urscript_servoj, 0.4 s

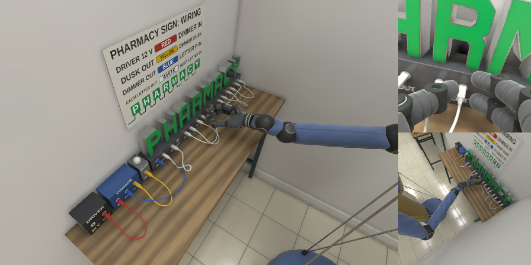R joints -1 25 -26 106 20 -28 102, 820 -229 900, 96 4 -27, 7 -99 13, 13, tips 0 -18 177, 15 17 178, -15 17 178. Torso joints 880. Base. Camera 427 470 1608, 38 -58 -72, -83 -56 1
servoj([-0.0107, 0.4344, -0.4575, 1.8454, 0.3454, -0.4829, 1.7776])
rq_move(233)
set_thumb([0.000, -0.018, 0.177])
set_index([0.015, 0.017, 0.178])
set_middle([-0.015, 0.017, 0.178])
set_torso([0.880])
set_base([0.000, 0.000, 0.0000])

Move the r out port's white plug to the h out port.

servoj([0.0018, 0.4262, -0.4581, 1.8193, 0.3391, -0.4711, 1.7810])
set_base([0.000, 0.000, 0.0001])
